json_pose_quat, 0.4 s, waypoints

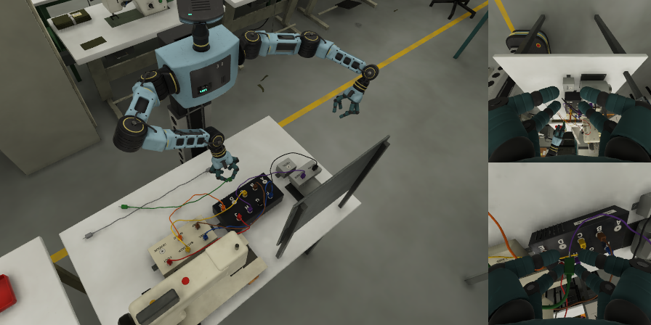R 417 -128 188, 32 11 -94, 24 95 19, 20, tips 19 -19 109, 19 18 108, -19 13 129, -19 -14 130. L 480 488 254, 0 -50 -87, 100 -1 1, 24, tips 19 20 109, 19 -20 109, -19 -21 131, -19 21 131. Base. Camera 954 -541 1306, -41 38 -83, 61 79 6
{"right": {"position": [0.417, -0.128, 0.188], "rotation": [0.151, 0.137, 0.976, 0.077], "gripper": 0.020, "thumb": [0.019, -0.019, 0.109], "index": [0.019, 0.018, 0.108], "middle": [-0.019, 0.013, 0.129], "ring": [-0.019, -0.014, 0.130]}, "left": {"position": [0.480, 0.488, 0.254], "rotation": [0.185, 0.687, 0.679, -0.182], "gripper": 0.024, "thumb": [0.019, 0.020, 0.109], "index": [0.019, -0.020, 0.109], "middle": [-0.019, -0.021, 0.131], "ring": [-0.019, 0.021, 0.131]}, "base": [0.000, 0.000, 0.000]}

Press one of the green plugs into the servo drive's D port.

{"right": {"position": [0.459, -0.150, 0.168], "rotation": [0.237, 0.036, 0.971, 0.012], "gripper": 0.021, "index": [0.019, 0.018, 0.109], "middle": [-0.019, -0.002, 0.122], "ring": [-0.019, 0.002, 0.123]}, "left": {"position": [0.480, 0.487, 0.253], "rotation": [0.184, 0.687, 0.679, -0.181], "gripper": 0.023, "middle": [-0.019, -0.021, 0.130], "ring": [-0.019, 0.022, 0.130]}}
